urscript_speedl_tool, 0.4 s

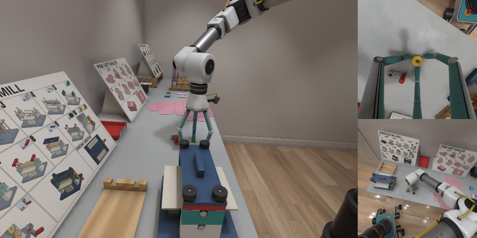R 73 352 605, 0 100 0, -8 0 -100, 43, tips 0 -28 199, 24 14 199, -24 14 199. Base. Camera 364, 2 38 92, 100 -5 0

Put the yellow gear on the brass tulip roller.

speedl(in_tool([0.000, 0.000, 0.000, 0.00, 0.00, 0.00]), a=5)
rq_move(207)
set_thumb([0.000, 0.011, 0.000])
set_index([-0.009, -0.007, 0.000])
set_middle([0.012, -0.006, -0.001])
set_base([0.000, 0.000, 0.000])
